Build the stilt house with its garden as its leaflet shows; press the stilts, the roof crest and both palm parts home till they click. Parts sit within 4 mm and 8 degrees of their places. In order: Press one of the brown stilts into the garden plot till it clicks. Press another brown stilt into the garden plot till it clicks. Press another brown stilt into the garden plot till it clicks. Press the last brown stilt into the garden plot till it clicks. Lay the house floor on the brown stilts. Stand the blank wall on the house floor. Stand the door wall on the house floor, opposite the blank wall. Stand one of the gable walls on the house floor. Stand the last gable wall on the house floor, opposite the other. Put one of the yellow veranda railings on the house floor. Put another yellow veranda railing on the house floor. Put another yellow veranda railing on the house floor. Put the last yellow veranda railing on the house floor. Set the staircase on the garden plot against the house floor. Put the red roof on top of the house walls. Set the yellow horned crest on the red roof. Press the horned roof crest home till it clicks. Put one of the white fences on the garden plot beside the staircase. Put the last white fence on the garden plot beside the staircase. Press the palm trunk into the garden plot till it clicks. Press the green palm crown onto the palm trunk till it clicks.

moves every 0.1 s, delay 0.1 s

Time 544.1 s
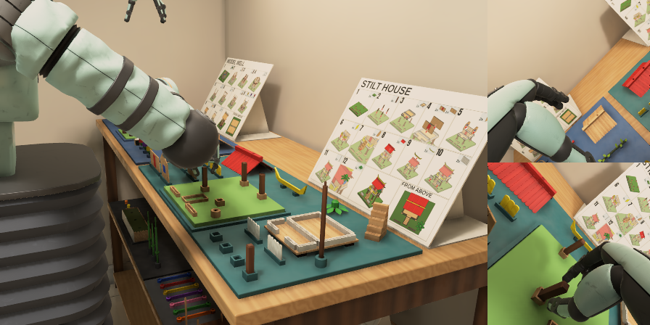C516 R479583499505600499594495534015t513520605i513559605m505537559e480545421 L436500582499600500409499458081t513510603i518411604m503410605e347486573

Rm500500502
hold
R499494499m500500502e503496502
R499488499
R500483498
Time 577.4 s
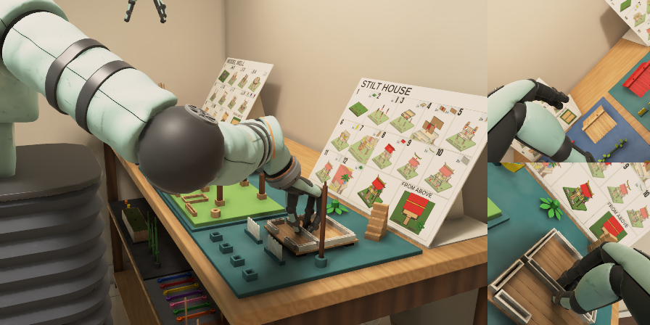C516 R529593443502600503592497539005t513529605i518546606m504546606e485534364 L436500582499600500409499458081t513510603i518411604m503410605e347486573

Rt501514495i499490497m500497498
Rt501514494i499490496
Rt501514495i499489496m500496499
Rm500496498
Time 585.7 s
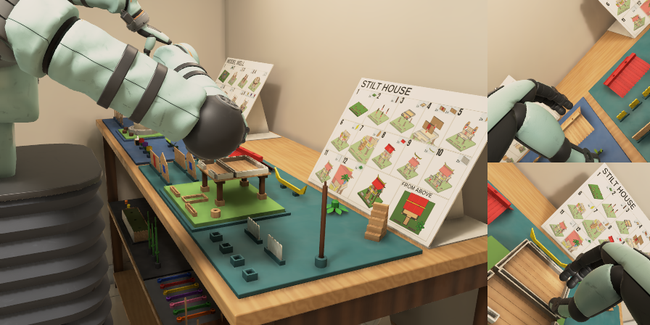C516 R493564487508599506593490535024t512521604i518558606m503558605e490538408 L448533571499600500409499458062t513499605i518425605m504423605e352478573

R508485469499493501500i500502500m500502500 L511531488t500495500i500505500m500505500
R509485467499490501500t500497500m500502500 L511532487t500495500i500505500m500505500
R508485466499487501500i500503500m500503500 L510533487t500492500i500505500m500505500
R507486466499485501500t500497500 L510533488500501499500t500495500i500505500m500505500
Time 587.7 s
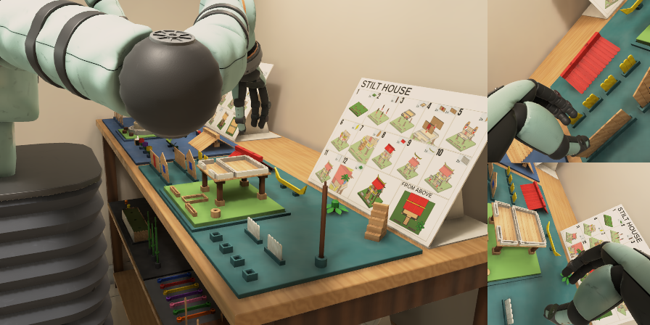C516 R504545443500600504549497587040t513513604i518566605m503565606e485516352 L458575559500600500409500458026t513480604i518441605m504441605e396470567

hold
hold
L499493499
L499487499
L500482499
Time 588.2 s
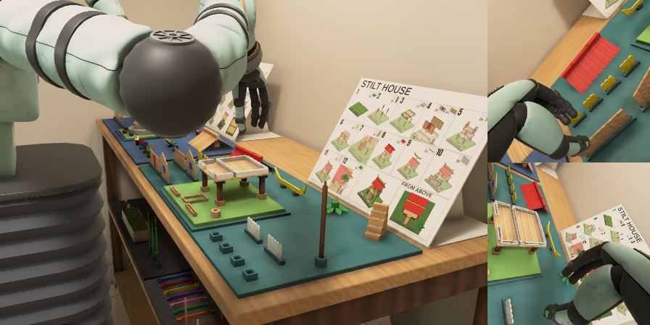C516 R504545443500600504549497587040t513513604i518566605m503565606e485516352 L458574559500600500409500458026t513480604i518441605m504441605e396469567

L500481499
L500487500
L499495500
hold
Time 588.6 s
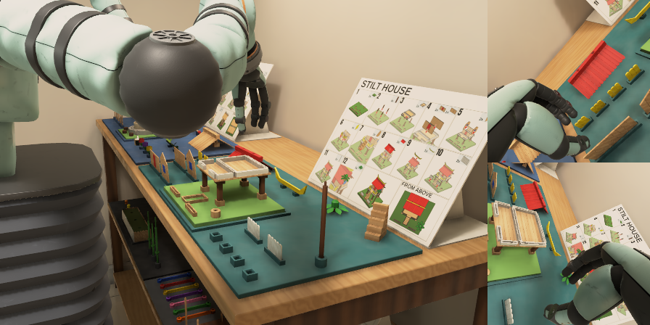C516 R504545443500600504549497587040t513513604i518566605m503565606e485516352 L458568559500600500409500458026t513480604i518441605m504441605e393464565

hold
hold
hold
L498496502500499499500
L495492509501498498500
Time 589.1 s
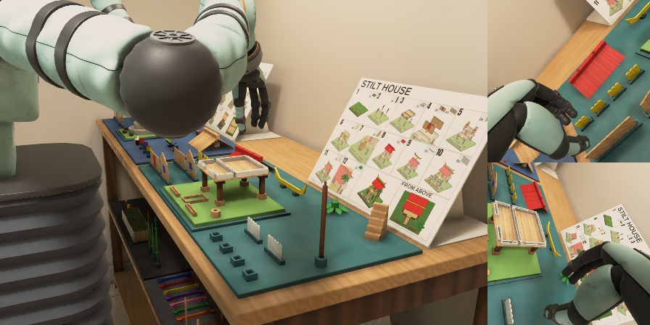C516 R504545443500600504549497587040t513513604i518566605m503565606e485516352 L458567560500600500409500458026t513480604i518441605m504441605e393464566

L490487519503496496500e480497504
L485483527505494494500
L480481531505493492500e458502509
L476480531504491490500
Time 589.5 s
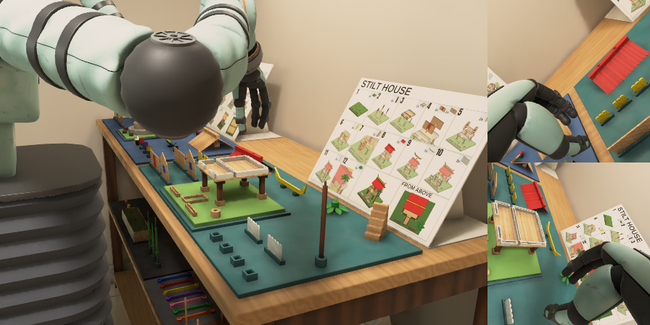C516 R504545443500600504549497587040t513513604i518566605m503565606e485516352 L454562569507600505413509452026t513480604i518441605m504441605e384463568

L474483528503490489500e444517509
L474488523502490488500
L479493516502490488500
L485500510501489489500e455551504
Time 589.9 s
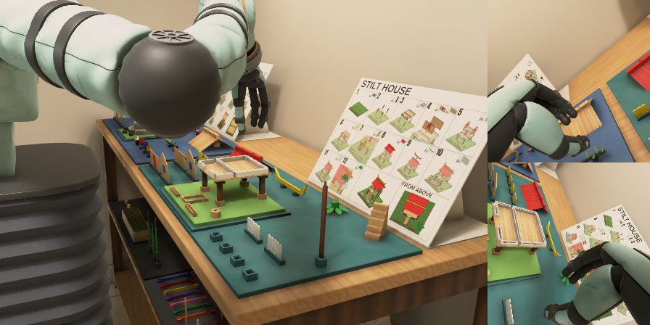C516 R504545443500600504549497587040t513513604i518566605m503565606e485516352 L443555582525596511425527439026t513480604i518441605m504442605e353476572

L494506505500490493500e465566503
L505514496498494499500e484572504
L513519489497498505500e501572502
L521519479496504510500e517565502
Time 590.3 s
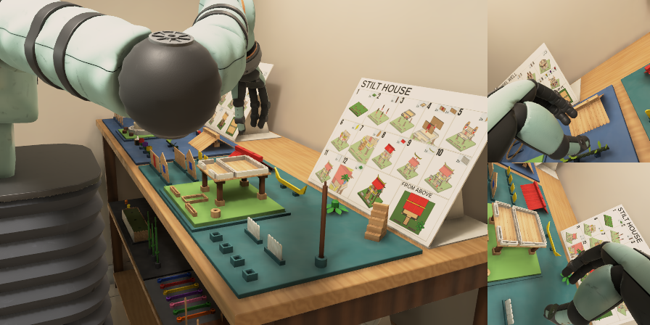C516 R504545443500600504549497587040t513513604i518566605m503565606e485516352 L444561582526596512432527431026t513480604i518441605m504442605e345506574

L524517471495510513500e529554502
L525512467496514514500e534542501
L524507466497517513500e535531500
L519503468497517510500e531522500
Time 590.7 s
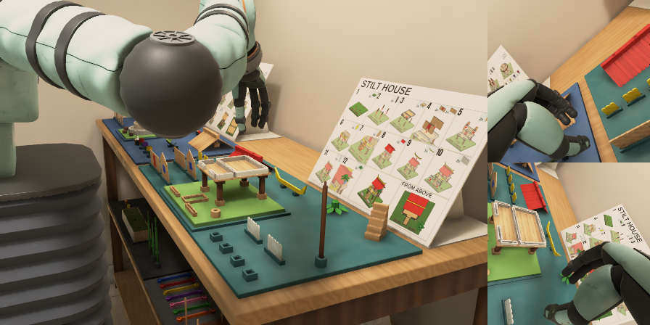C516 R504545443500600504549497587040t513513604i518566605m503565606e485516352 L455568567507600503416508446026t513480604i518441605m504442605e359526574

L513501474497514507500
L508499483499509504500e516509499
L503498493500504502500
L500499498499501500500
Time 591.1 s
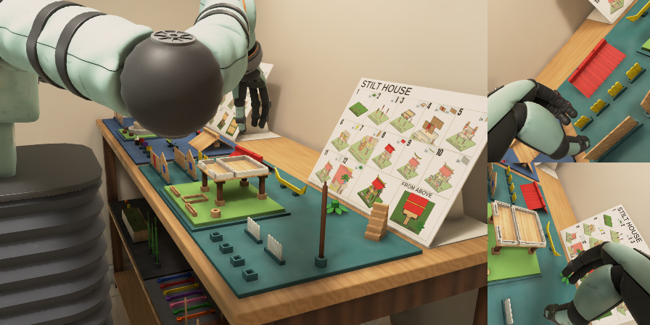C516 R504545443500600504549497587040t513513604i518566605m503565606e485516352 L459569559500600501409500458026t513480604i518441605m504442605e366530574

hold
L499498500
hold
hold
L499503500
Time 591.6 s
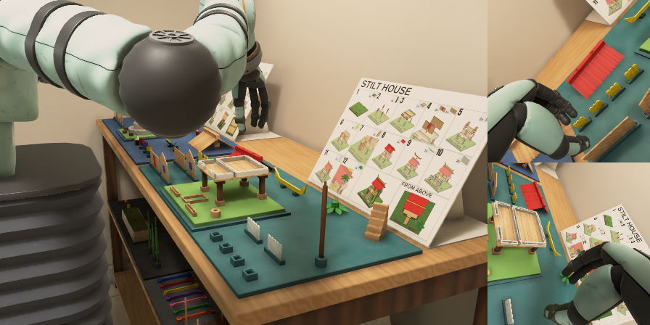C516 R504545443500600504549497587040t513513604i518566605m503565606e485516352 L459569559500600500409500459026t513480604i518441605m504442605e366530574

L499508499
L499513499
L499517500
L500520500
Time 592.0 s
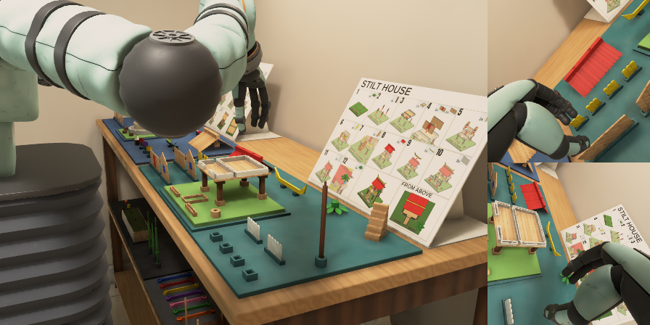C516 R504545443500600504549497587040t513513604i518566605m503565606e485516352 L459574559500600500409500458026t513480604i518441605m504442605e365533572

L499522499
L499520499
L499517500
L499514499
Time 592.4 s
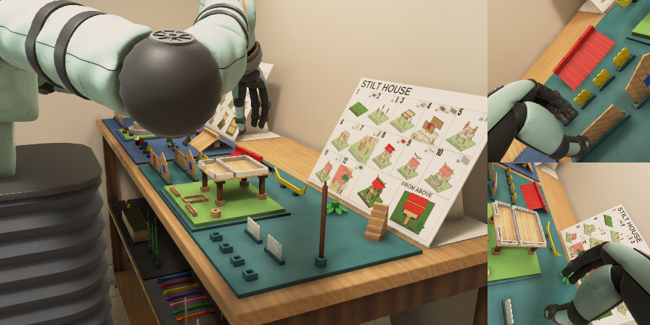C516 R504545443500600504549497587040t513513604i518566605m503565606e485516352 L459583559500600500409500458026t513480604i518441605m504442605e365538569

L499511500
L499508499
L500505499
hold
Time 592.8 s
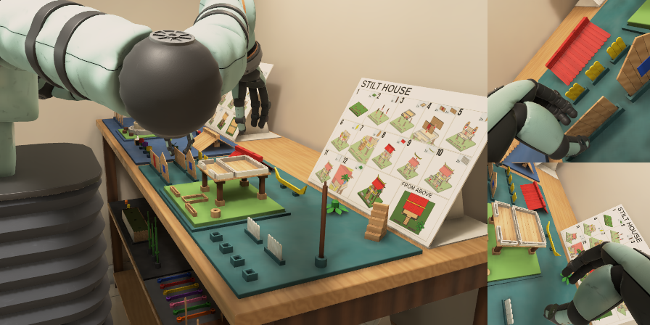C516 R504545443500600504549497587040t513513604i518566605m503565606e485516352 L459588559500600500409500458026t513480604i518441605m504442605e364540568

L499499500
hold
hold
L500498499t500497500i500503500m500502500
Lt500495500i500505500m500505500
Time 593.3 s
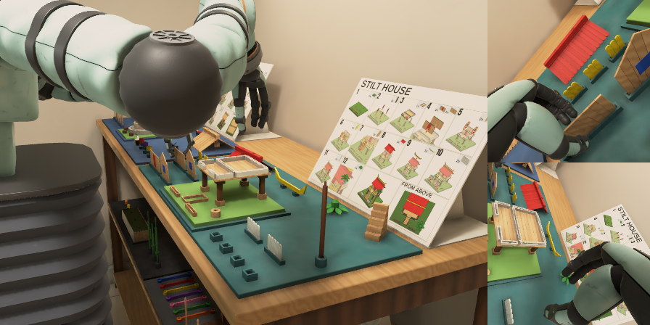C516 R504545443500600504549497587040t513513604i518566605m503565606e485516352 L459589559500600500409500458026t513480604i518441605m504442605e364541567

Lt500495500i500505500
Lt500496500i500505500m500505500
Lt500497499i500502499m500501499
Lt500499500i500502500m500501500
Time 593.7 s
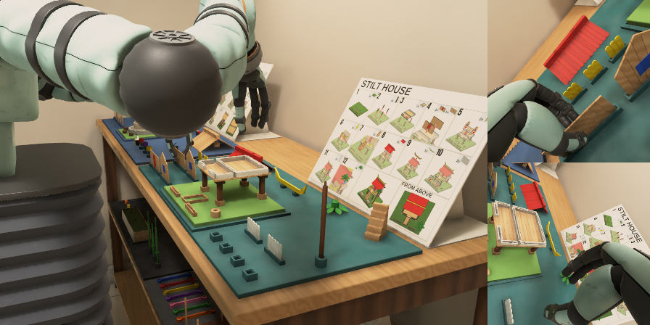C516 R504545443500600504549497587040t513513604i518566605m503565606e485516352 L459589559500600500409500458014t513474604i517447605m504447605e364541567

Lt500498500i500502500
Lt500494499i500504499m500502500
Lt499500500i501500500m500501500
Lt500499500i500501500m500502500
Lt500498501i500502501m500504501
Li500504500m500504500
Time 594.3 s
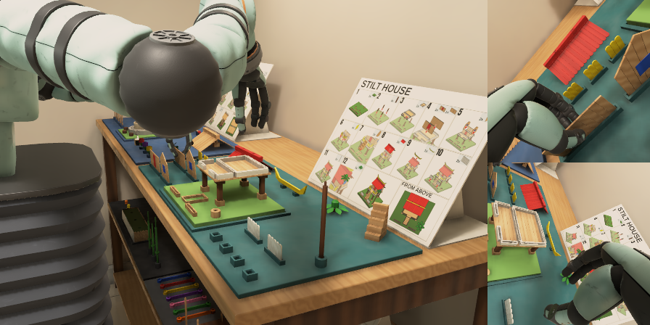C516 R504545443500600504549497587040t513513604i518566605m503565606e485516352 L459589559500600500409500458009t513471604i518450605m504449605e364541567

Lt500496500i500505500m500505500
Lt500495500i500505500m500505500
Lt500495500i500505500m500505500
Lt500498499i500501499m500500499
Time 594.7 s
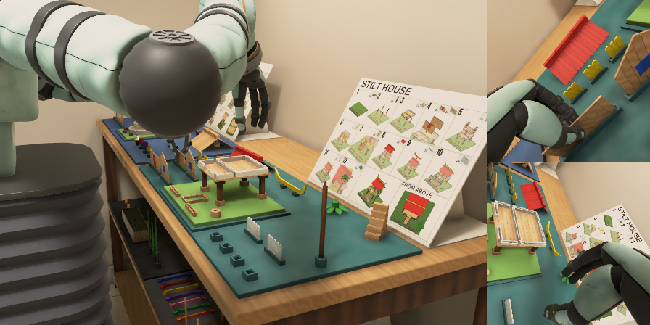C516 R504545443500600504549497587040t513513604i518566605m503565606e485516352 L459589559500600500409500458000t513467605i518455606m504455606e364541567

L500499500t500494497i499503498m500501498
Lt501491496i499504497
Lt501492497
Li500505498m500503499
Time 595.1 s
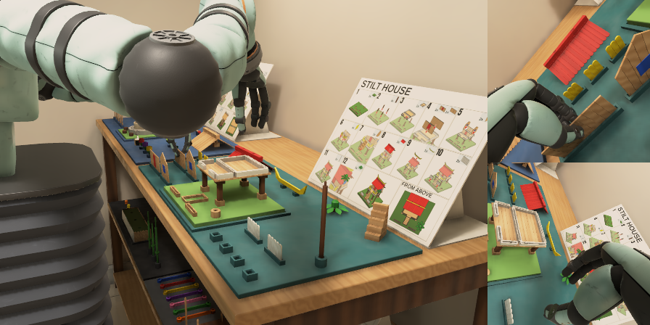C516 R504545443500600504549497587040t513513604i518566605m503565606e485516352 L460589559500600500409500458000t513466604i517455605m504455605e365541567

hold
hold
L499497499
L499496499
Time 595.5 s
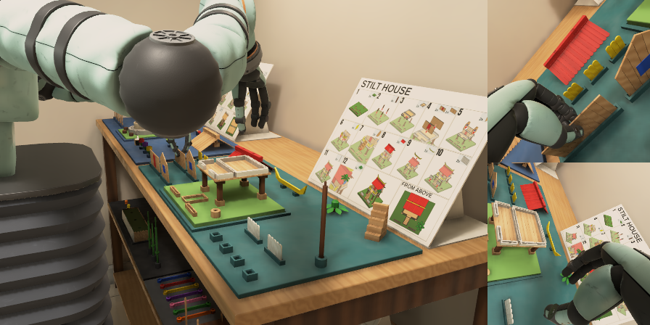C516 R504545443500600504549497587040t513513604i518566605m503565606e485516352 L460589559500600500409500458000t513466604i518455605m504455605e365541567

L499494500
L499493500
L499492499
L499492499
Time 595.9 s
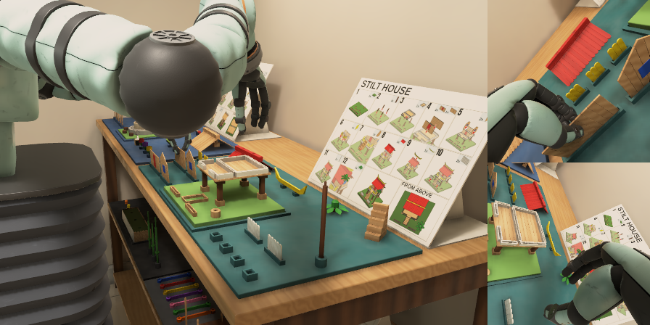C516 R504545443500600504549497587040t513513604i518566605m503565606e485516352 L460587559500600500409500458000t513466604i518455605m504455605e365540568

L499492500
L499493500
hold
hold
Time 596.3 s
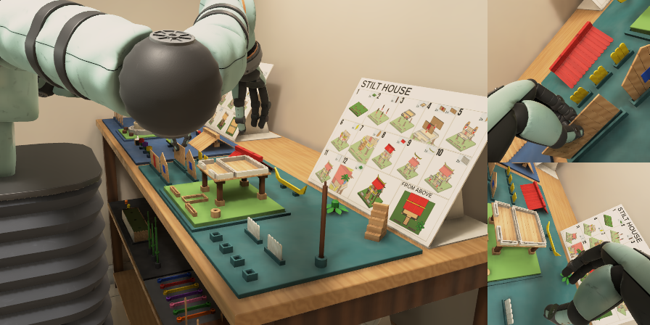C516 R504545443500600504549497587040t513513604i518566605m503565606e485516352 L459584559500600500409500458000t513466604i518455605m504455605e365539569

hold
L499494499
L499489499
L500484500
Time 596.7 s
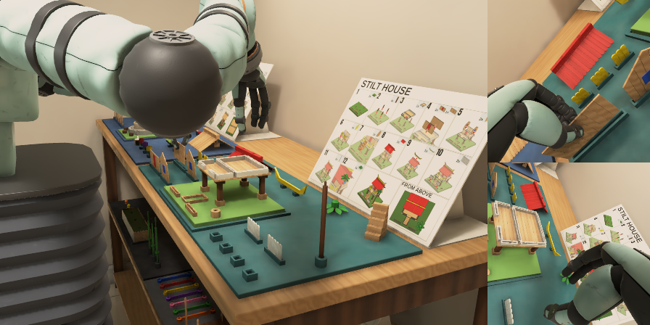C516 R504545443500600504549497587040t513513604i518566605m503565606e485516352 L459582559500600500409500458000t513466604i518455605m504455605e365538569

L500480500
L500476499
L499473499
L500474499
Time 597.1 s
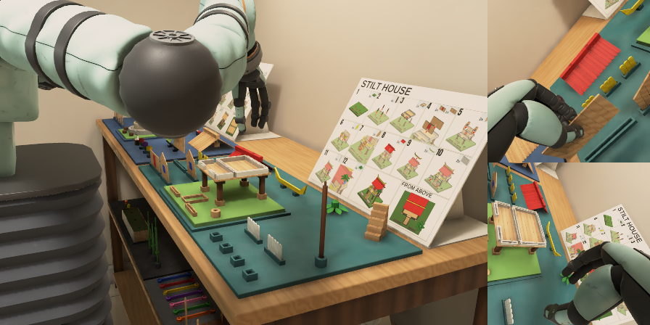C516 R504545443500600504549497587040t513513604i518566605m503565606e485516352 L460574559500600500409500458000t513466604i518455605m504455605e366534572

L500477499
L503480497
L505483494
L508487489
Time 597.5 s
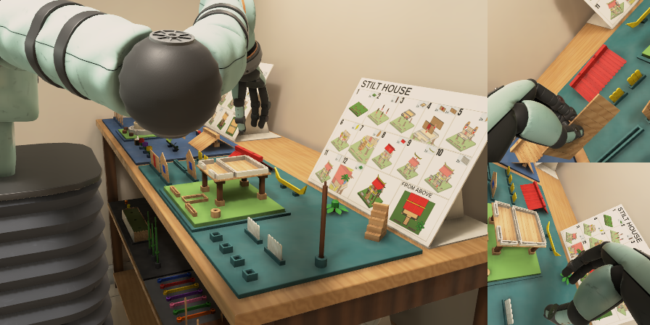C516 R504545443500600504549497587040t513513604i518566605m503565606e485516352 L461565558500600500409500458000t513466604i518455605m504455605e368529574

L511490486
L515494483
L517497480
L519498477
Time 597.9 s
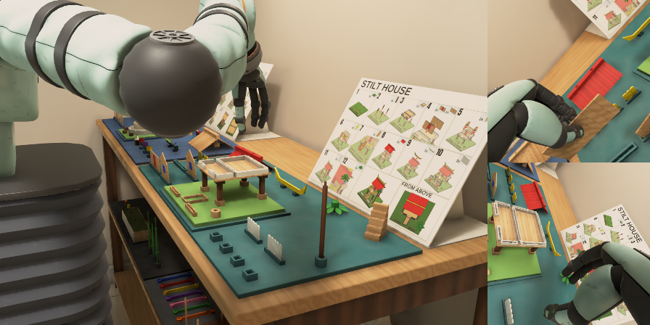C516 R504545443500600504549497587040t513513604i518566605m503565606e485516352 L466562552500600500409500458000t513466604i518455605m504455605e376530574

L520498476
L521498475501500499500
L521498474
L521499475
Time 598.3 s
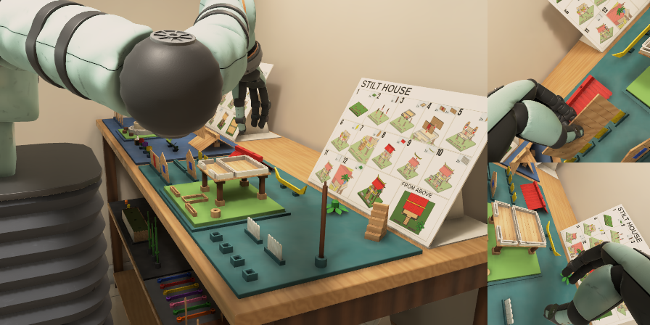C516 R504545443500600503549497587040t513513604i518566605m503565606e485516352 L477562540500600501409501458000t513466604i518455605m504455605e394535569

L521499476
L521498475
L520498475501501499500
L520499476
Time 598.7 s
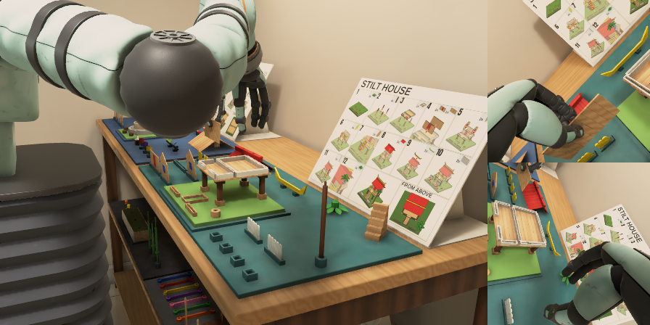C516 R504545443500600504549497587040t513513604i518566605m503565606e485516352 L486562530500600501409501458000t513466604i518455605m504455605e405537565

L520499476
L520498476
L521498476501500499500
L521498476
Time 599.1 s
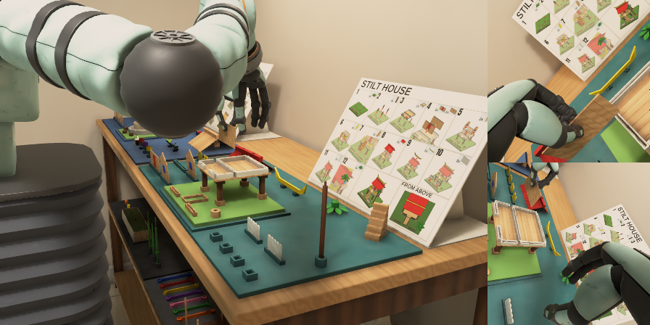C516 R504545443500600504549497587040t513513604i518566605m503565606e485516352 L496562518501600503409502459000t513466604i518455605m504455605e420538554

L519498476
L517498479
L516499481
L514499483
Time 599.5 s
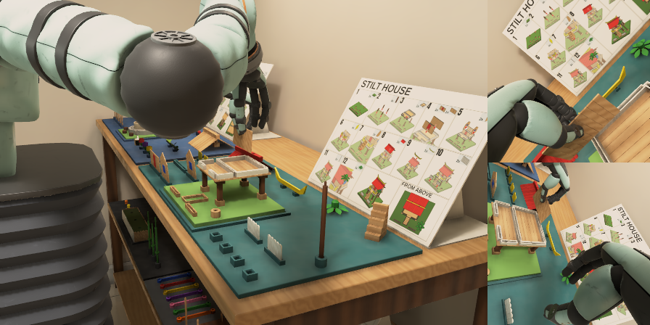C516 R504545443500600504549497587040t513513604i518566605m503565606e485516352 L505562509501600503409502459000t513466604i518455605m504455605e429538545

L512498485
L510500488
L507503490500500499500
L504505493
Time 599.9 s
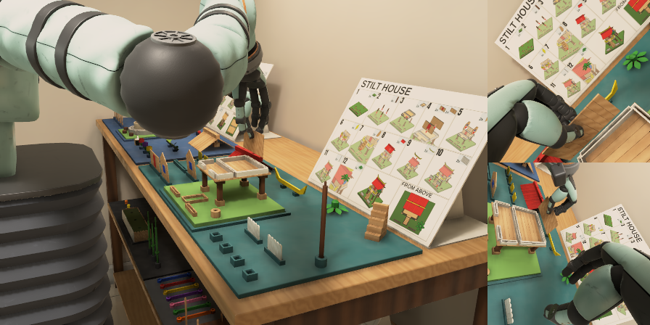C516 R504545443500600504549497587040t513513604i518566605m503565606e485516352 L510563503501600503409502459000t513466604i518455605m504455605e433537541

L502507497
L500507499500501499500
L498504500
L498501501
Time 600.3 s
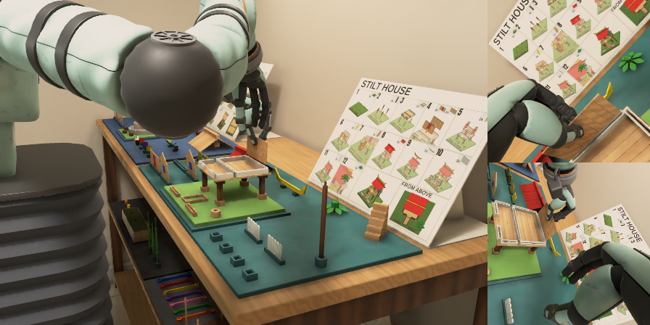C516 R504545443500600504549497587040t513513604i518566605m503565606e485516352 L511566502502600503409503460000t513466604i518455605m504455605e433538539

hold
Lt500493498
hold
hold
hold
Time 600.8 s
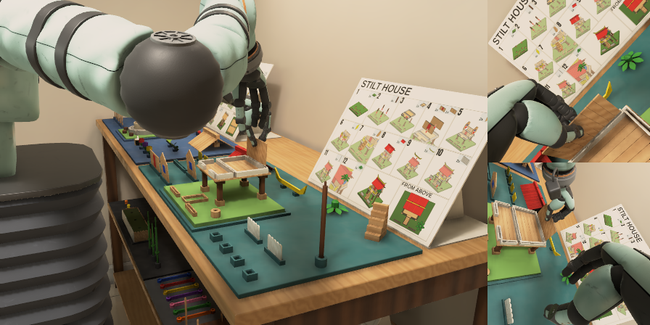C516 R504545443500600504549497587040t513513604i518566605m503565606e485516352 L511567502502600503409503460000t513466604i518455605m504455605e433538539

L498499501
hold
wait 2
L498499501501500498500
L498499501501500497500
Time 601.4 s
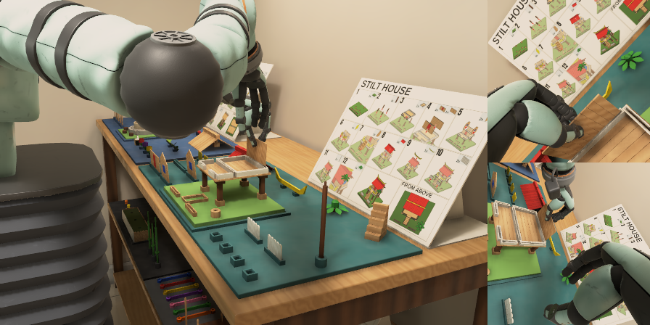C516 R504545443500600504549497587040t513513604i518566605m503565606e485516352 L511567502502600504409504459000t513466604i518455605m504455605e433538539

L498499500
L498500500500500499500
hold
L499501501
